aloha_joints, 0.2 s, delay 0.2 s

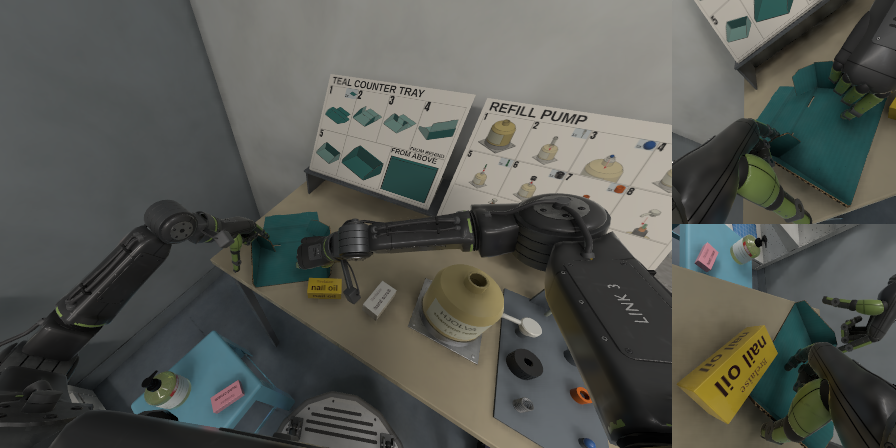R joints 88 11 -110 97 56 -34 -7, 457 113 822, 53 1 -85, -19 97 -11, 52, tips 15 1 124, 15 92 125, 7 43 74, -10 40 66, -21 39 59. L joints 14 54 -8 119 58 -75 13, 440 287 859, -2 -8 -100, -95 32 -1, 73, tips 15 12 123, 15 -109 122, 6 -44 75, -10 -40 67, -22 -39 60. Torso joints 368. Base. Head 8 45. Camera 100 11 1339, 70 10 -71, 14 -99 0
[0.245, 0.941, -0.147, 2.075, 1.012, -1.310, 0.232, 0.76, 0.015, 0.012, 0.123, 0.015, -0.109, 0.122, 0.006, -0.044, 0.075, -0.010, -0.040, 0.067, -0.022, -0.039, 0.060, 1.538, 0.190, -1.921, 1.695, 0.978, -0.601, -0.122, 0.54, 0.015, 0.001, 0.124, 0.015, 0.092, 0.125, 0.007, 0.043, 0.074, -0.010, 0.040, 0.066, -0.021, 0.039, 0.059, 0.368, 0.000, 0.000, 0.000, 0.138, 0.786]

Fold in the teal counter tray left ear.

[0.221, 0.954, -0.131, 2.087, 1.025, -1.306, 0.232, 0.74, 0.015, 0.012, 0.123, 0.016, -0.105, 0.123, 0.006, -0.044, 0.075, -0.010, -0.040, 0.067, -0.021, -0.039, 0.060, 1.533, 0.166, -1.940, 1.672, 0.991, -0.621, -0.129, 0.57, 0.015, 0.001, 0.125, 0.020, 0.099, 0.125, 0.007, 0.043, 0.074, -0.010, 0.040, 0.066, -0.021, 0.039, 0.059, 0.367, 0.000, 0.000, 0.000, 0.136, 0.786]
